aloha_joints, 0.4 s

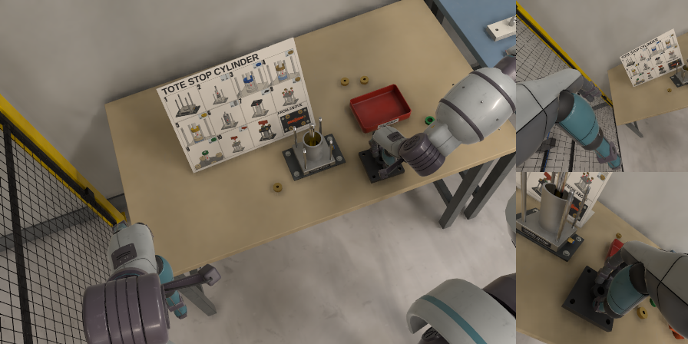R joints 114 40 -119 128 31 -82 116, 594 -94 43, 4 -1 -100, 97 -22 4, 25, tips 21 34 153, 34 80 155, 9 78 154. L joints 42 83 43 115 93 -112 22, 434 551 596, 0 0 -100, -100 0 0, 119, tips 21 14 152, 30 -130 154, 6 -130 154. Torso joints 451. Base. Camera 121 445 1350, 44 -14 -89, -52 -85 -12
[0.727, 1.450, 0.742, 2.003, 1.622, -1.951, 0.377, 1.00, 0.021, 0.014, 0.152, 0.030, -0.130, 0.154, 0.006, -0.130, 0.154, 1.982, 0.691, -2.073, 2.233, 0.539, -1.439, 2.027, 0.21, 0.021, 0.034, 0.153, 0.034, 0.080, 0.155, 0.009, 0.078, 0.154, 0.451, 0.000, 0.000, 0.000]

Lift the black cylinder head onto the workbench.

[0.728, 1.449, 0.743, 2.004, 1.622, -1.952, 0.377, 1.00, 0.021, 0.014, 0.152, 0.030, -0.130, 0.154, 0.006, -0.130, 0.154, 1.983, 0.692, -2.072, 2.234, 0.540, -1.439, 2.026, 0.23, 0.021, 0.033, 0.153, 0.034, 0.081, 0.155, 0.009, 0.080, 0.154, 0.452, 0.000, 0.000, 0.000]
